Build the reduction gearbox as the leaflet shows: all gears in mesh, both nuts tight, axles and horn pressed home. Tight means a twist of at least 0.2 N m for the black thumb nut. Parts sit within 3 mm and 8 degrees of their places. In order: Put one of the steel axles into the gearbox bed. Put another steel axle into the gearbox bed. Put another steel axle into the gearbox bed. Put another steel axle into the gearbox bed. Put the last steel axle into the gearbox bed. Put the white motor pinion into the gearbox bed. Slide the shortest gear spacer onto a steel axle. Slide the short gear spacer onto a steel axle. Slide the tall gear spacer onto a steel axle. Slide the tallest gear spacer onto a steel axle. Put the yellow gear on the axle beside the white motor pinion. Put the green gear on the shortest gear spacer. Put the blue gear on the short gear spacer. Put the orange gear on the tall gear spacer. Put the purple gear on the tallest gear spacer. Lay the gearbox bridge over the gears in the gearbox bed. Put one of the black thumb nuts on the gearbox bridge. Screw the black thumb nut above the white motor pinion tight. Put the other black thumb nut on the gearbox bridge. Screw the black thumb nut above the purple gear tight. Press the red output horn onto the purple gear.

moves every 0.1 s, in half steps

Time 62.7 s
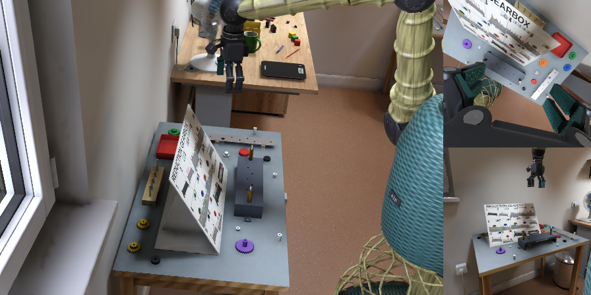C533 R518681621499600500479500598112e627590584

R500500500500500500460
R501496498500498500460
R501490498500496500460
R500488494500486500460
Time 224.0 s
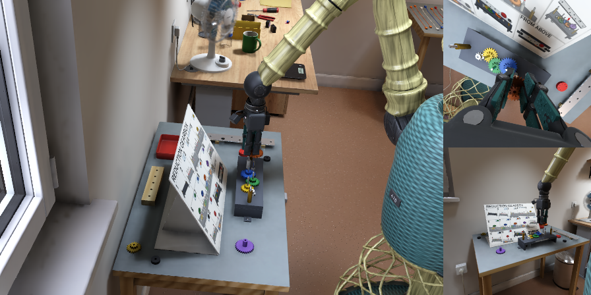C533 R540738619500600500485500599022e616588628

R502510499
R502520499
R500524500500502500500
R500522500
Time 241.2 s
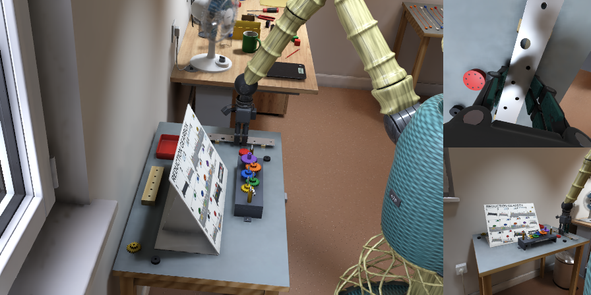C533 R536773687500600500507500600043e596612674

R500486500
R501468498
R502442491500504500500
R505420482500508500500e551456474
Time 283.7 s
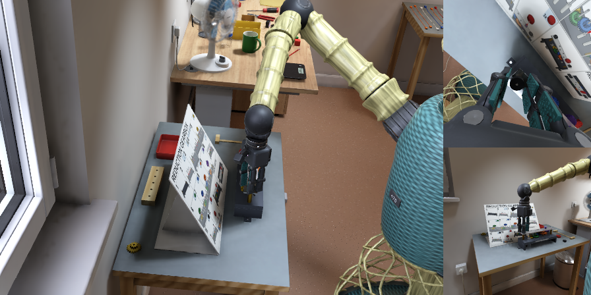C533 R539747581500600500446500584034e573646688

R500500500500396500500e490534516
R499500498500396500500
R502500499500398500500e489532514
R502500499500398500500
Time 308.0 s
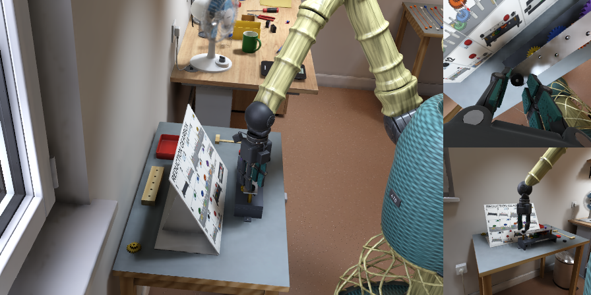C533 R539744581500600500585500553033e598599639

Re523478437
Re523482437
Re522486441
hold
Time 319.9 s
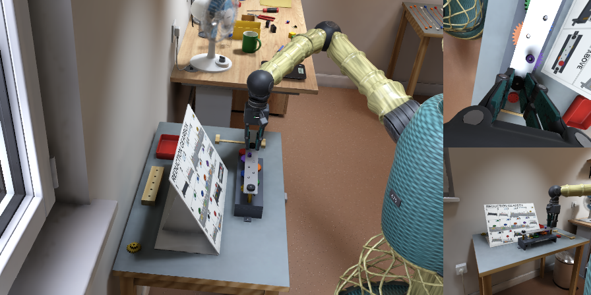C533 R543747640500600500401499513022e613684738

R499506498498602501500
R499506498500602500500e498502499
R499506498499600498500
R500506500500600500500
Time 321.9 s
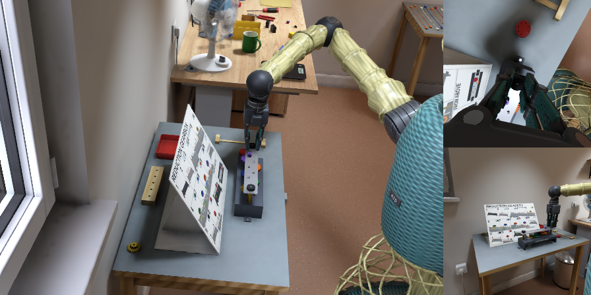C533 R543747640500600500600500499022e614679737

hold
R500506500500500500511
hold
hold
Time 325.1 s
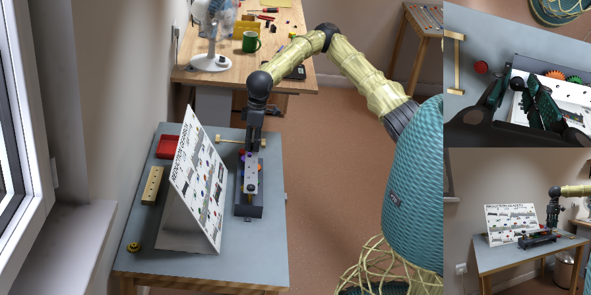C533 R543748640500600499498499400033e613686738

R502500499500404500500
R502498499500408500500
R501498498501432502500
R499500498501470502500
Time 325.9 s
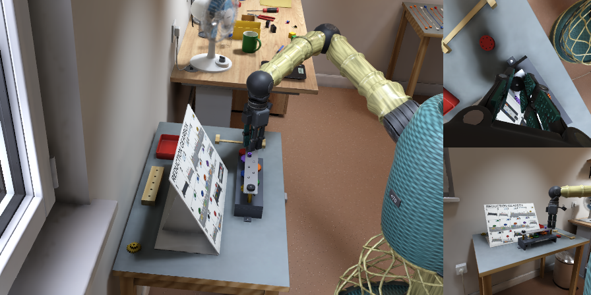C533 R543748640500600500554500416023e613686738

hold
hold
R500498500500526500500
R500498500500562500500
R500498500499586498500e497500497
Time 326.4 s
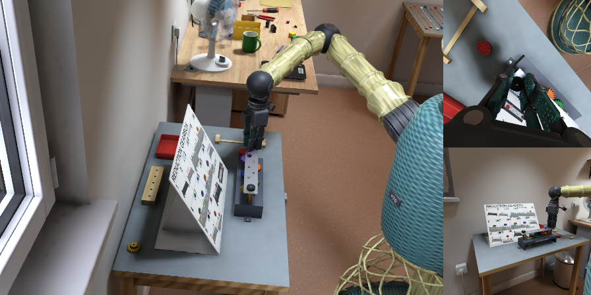C533 R543748640500600500534500406023e613686738

R500498500499596498500
R500498500500598500500
R500498500500600500500
R499498498500600500500
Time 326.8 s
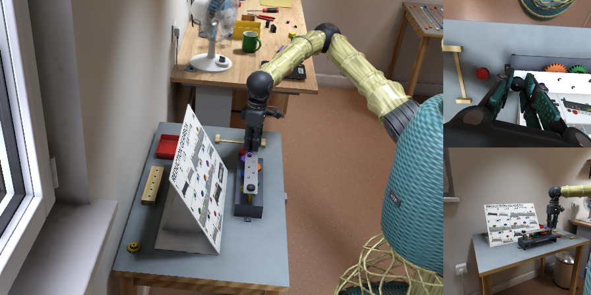C533 R543748640500600500461500408023e613686738

R499498498500598500500e501500502
R499498498500598500500
R500498500500600500500
R500498500500600500500
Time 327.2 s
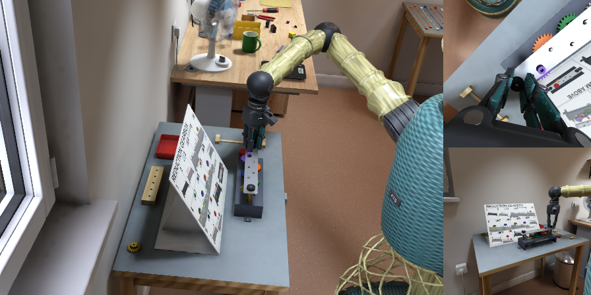C533 R543748640499600500408499460023e613685738

R500498500499598498500
R499498498500598500500e501500502
R499498498500600500500
R499498498500600500500
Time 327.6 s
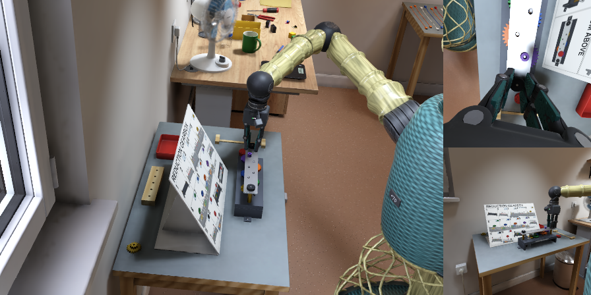C533 R543748640500600500403499525023e613684738

R499498498500598500500
R500498500498598501500
R500498500500598500500
R499498498499600498500e498502501
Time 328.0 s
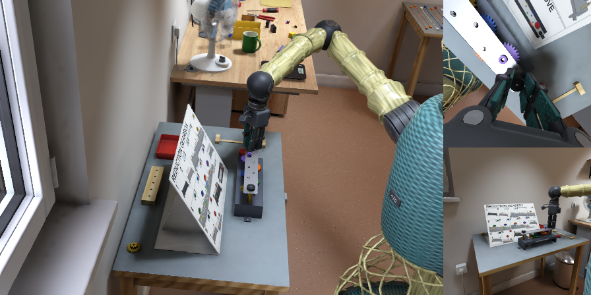C533 R543748640500600501455499589023e613682737

R499498498498600501500
R499498498500598500500
R500498500500598500500
R500498500498600501500
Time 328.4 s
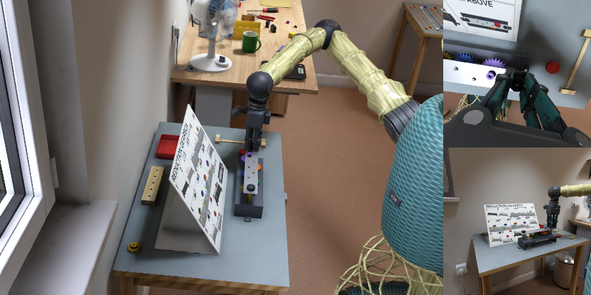C533 R543748640500600501520499598023e613682737

R500498500500600500500
R499498498500598500500e500498500
R499498498500598500500
R500498500500598500500
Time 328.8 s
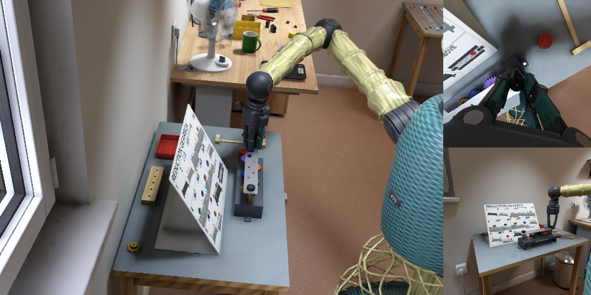C533 R543748640500600500587499550023e613681737

R500498500500594500500
R500498500500574500500
R500498500500538500500
hold
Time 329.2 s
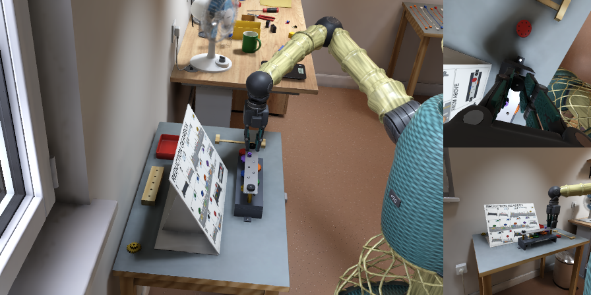C533 R543748640501600500600500499023e613679736

hold
R500496500500500500510
hold
hold
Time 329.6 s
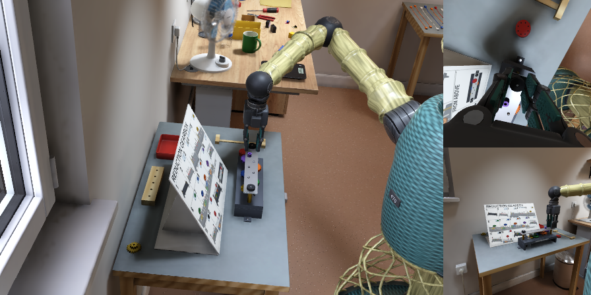C533 R543748640501600500600499498028e614679736

R501498498
R501500498500494500500
R500500500500464500500e499510502
R500500500500428500500
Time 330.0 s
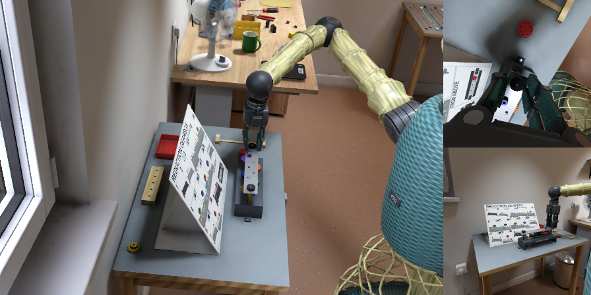C533 R543748640500600500599500510033e613680737

R500500500500410500500
R501500498500404500500
R501498498500402500500e499510502
R500498500501400502500
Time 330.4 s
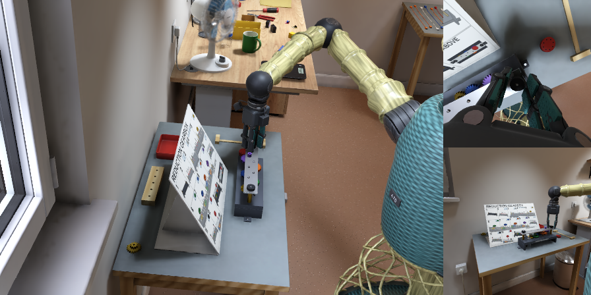C533 R543748640501600500568499573033e613681737

R500500500501400502500
R501500498500402500500
R501500498500402500500
R500500500500402500500e501508502
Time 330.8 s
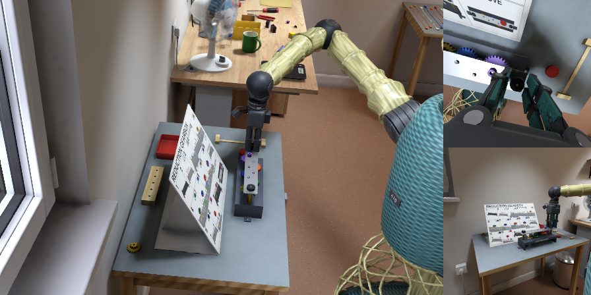C533 R543748640500600500499500600033e613682737

R500498500500402500500
R499498498500400500500
R501498498501400502500
R502500499501402502500e501510502
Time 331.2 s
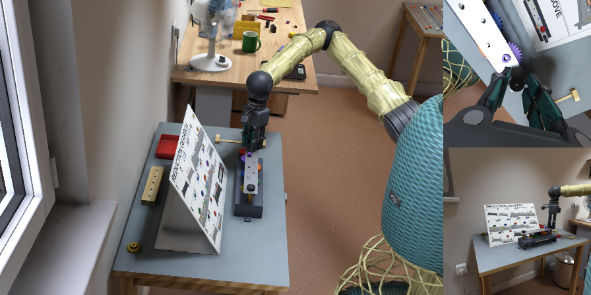C533 R543748640500600500430500572033e613683737

R500500500500402500500
R500500500500402500500
R499498498501400502500
R501498498501400502500e498508501
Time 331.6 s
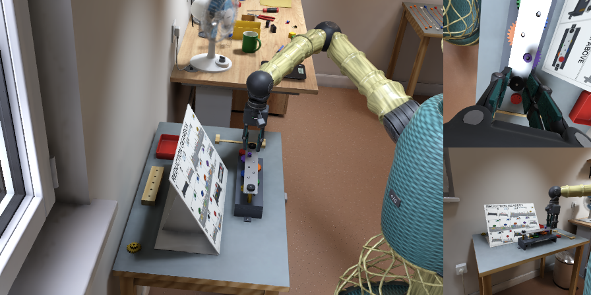C533 R543748640499600500400499504033e613684738

R502500499502402499500
R500500500502402499500
R499498498500402500500
R501498498500402500500
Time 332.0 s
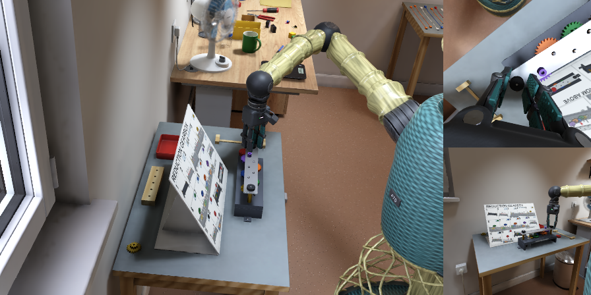C533 R543748640500600500424500434033e613685738

R502500499500402500500e501512504
R500500500500400500500
R500500500500400500500
R499498498500402500500
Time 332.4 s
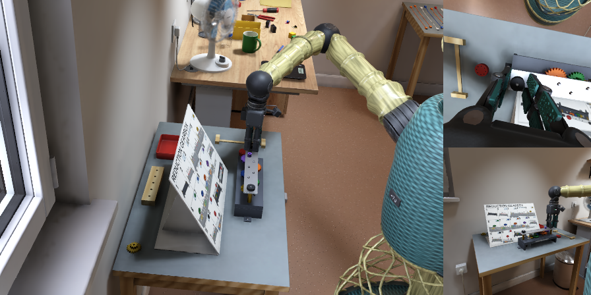C533 R543748640500600500491500400033e613686738

R501500498498404501500
R500500500498408501500
R500500500501436502500
R501498498501474502500
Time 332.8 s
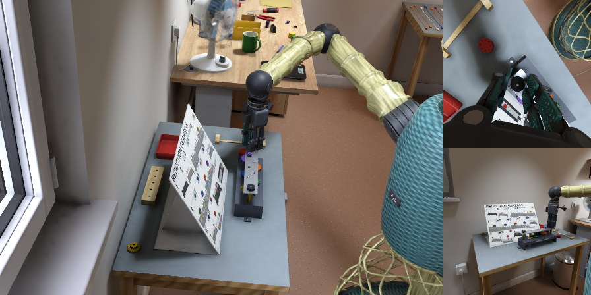C533 R543748640500600499549499413033e613686738

R501498498
R500500500500500500467
hold
hold
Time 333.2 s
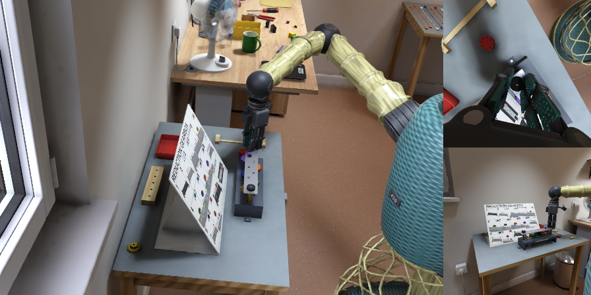C533 R543748640500600499554500416025e613686738

hold
R500498500500502500500
R500498500500528500500
R500498500500566500500
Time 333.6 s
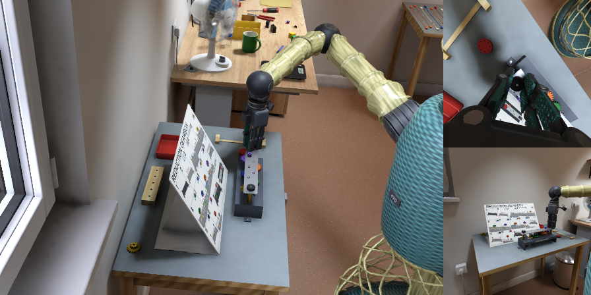C533 R543748640500600499540499408024e613686738

R499498498500588500500e498502499
R499498498500596500500
R499498498499600498500
R500498500499600498500
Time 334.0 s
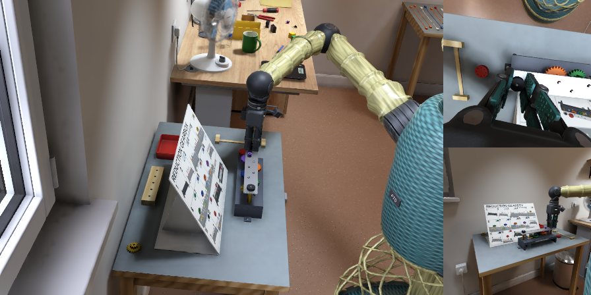C533 R543748640500600500477500403024e613686738

R500498500500598500500
R500498500500598500500
R499498498500600500500e500500500
R499498498500600500500
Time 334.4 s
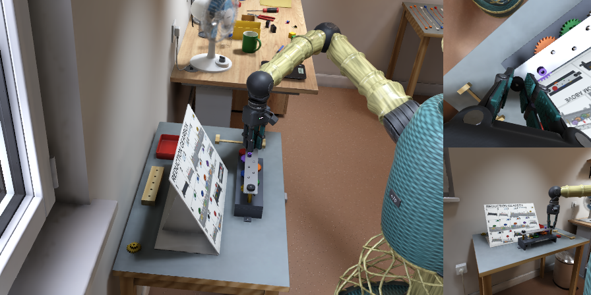C533 R543748640500600500416500445024e613685738

R499498498500598500500
R500498500500598500500
R500498500500600500500
R500498500500600500500e500498500
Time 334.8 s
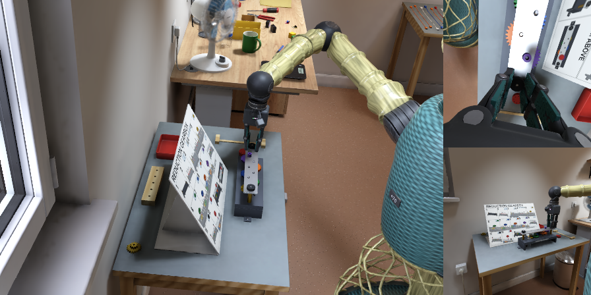C533 R543748640500600500404499527024e613684738

R499498498500598500500
R499498498500598500500
R499498498500600500500
R500498500500600500500e500500500
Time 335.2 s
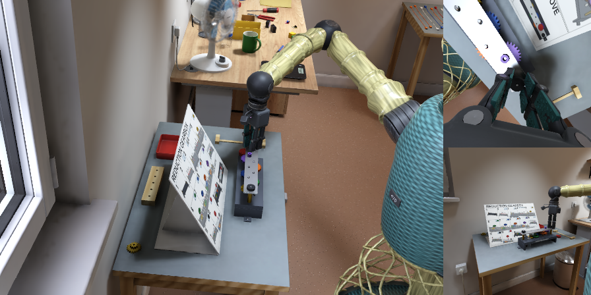C533 R543748640500600501441499581024e613682737

R500498500498598501500
R500498500498598501500
R500498500499600498500
R499498498499600498500
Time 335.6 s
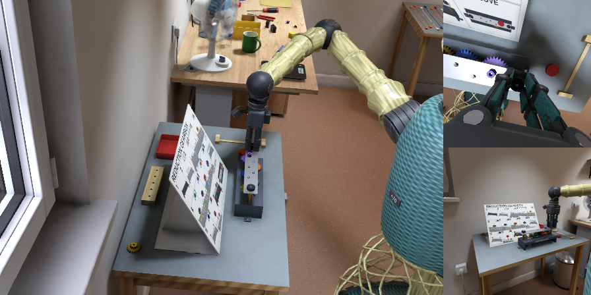C533 R543748640500600501522499598023e613682737

R499498498500598500500e501500502
R500498500500598500500
R500498500500600500500
R500498500500600500500
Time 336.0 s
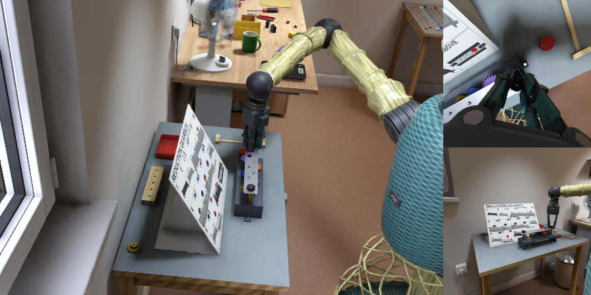C533 R543748640500600500583499556023e613681737

R500498500500596500500
R500498500500594500500e502500501
R500498500500572500500
R499498498500534500500
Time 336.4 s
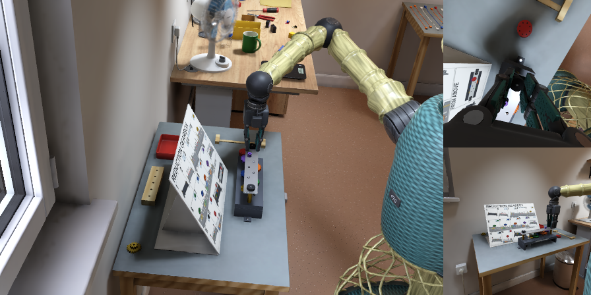C533 R543748640500600500600500499023e613680737

hold
hold
R500496500500498500510
hold
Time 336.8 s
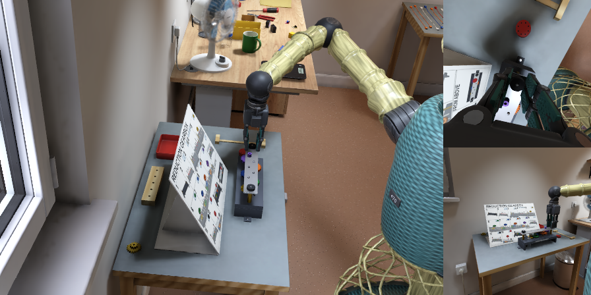C533 R543748640500600500600500499033e614680737

hold
hold
R501500498500494500500
R501500498500462500500
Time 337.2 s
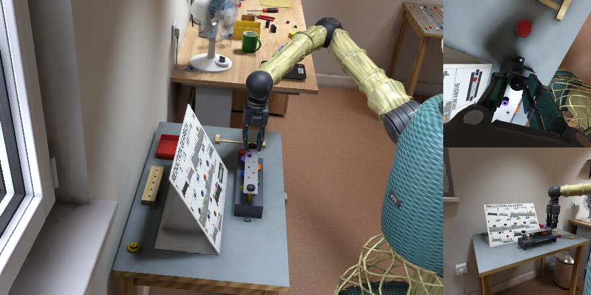C533 R543748640500600500600500505033e614680737

R500500500500426500500
R500500500500408500500
R502500499500402500500e499510502
R501500498501402502500
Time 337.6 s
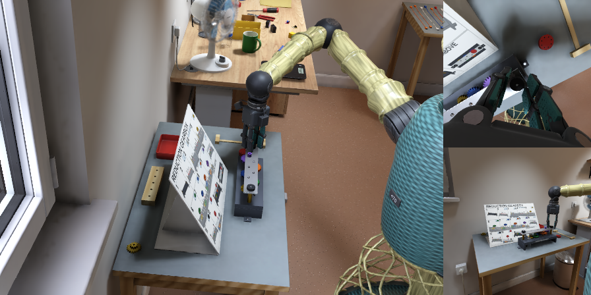C533 R543748640501600500573499568033e613681737

R499500498501402502500
R500498500500400500500
R500498500500400500500e498512501
R499498498500402500500
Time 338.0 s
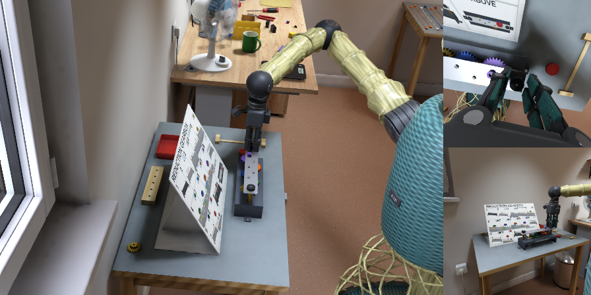C533 R543748640500600500506500600033e613682737

R501500498500402500500
R502498499501402502500
R502498499501402502500
R500500500500400500500
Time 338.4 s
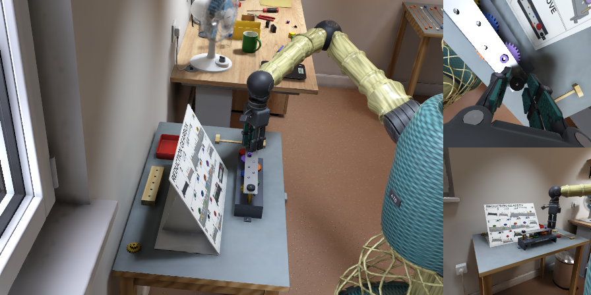C533 R543748640500600500436500577033e613683737

R499500498500400500500e498508501
R499500498500402500500
R502500499500402500500
R502498499501402502500
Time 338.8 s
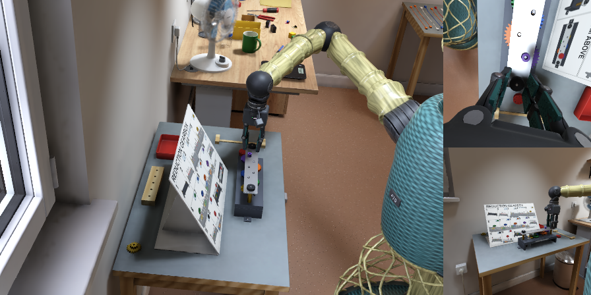C533 R543748640500600500402500521033e613684738

R500498500501402502500e501508502
R500500500500400500500
R499500498500400500500
R501498498501402502500
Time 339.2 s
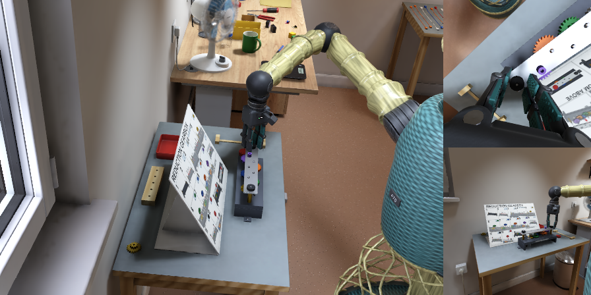C533 R543748640500600499420500440033e613685738

R501498498501402502500
R500500500500402500500e498506499
R500500500500402500500
R500500500500400500500
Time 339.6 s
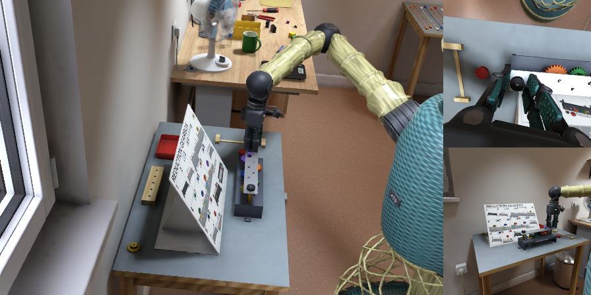C533 R543748640500600499483499402033e613686738

R501498498501400502500
R501498498501404502500e498506499
R500498500500410500500
R500500500500440500500
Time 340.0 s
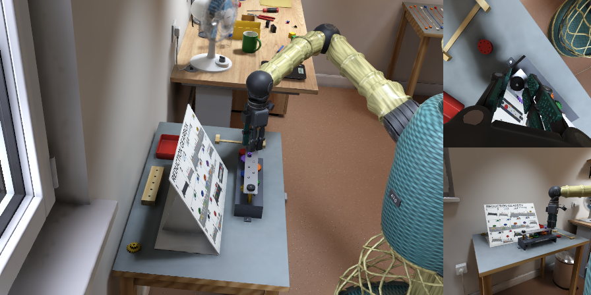C533 R543748640500600500550499413034e613687738

R499500498500478500500
hold
R500498500500500500467
hold
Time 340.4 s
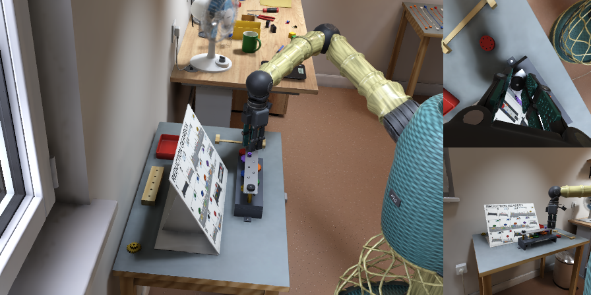C533 R543748640500600499554499416023e613686738

hold
hold
R500500500500504500500
R500500500500532500500
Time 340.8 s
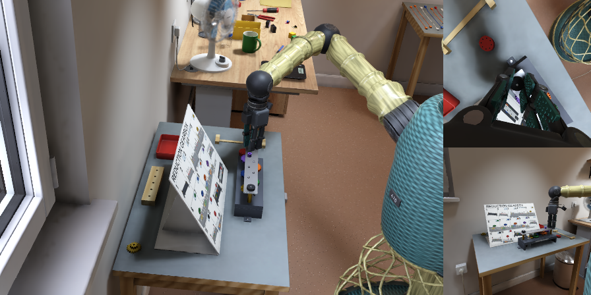C533 R543748640500600499550499413022e613687738

R500500500500568500500
R500500500500590500500
R500500500500598500500e500502500
R499500498500598500500
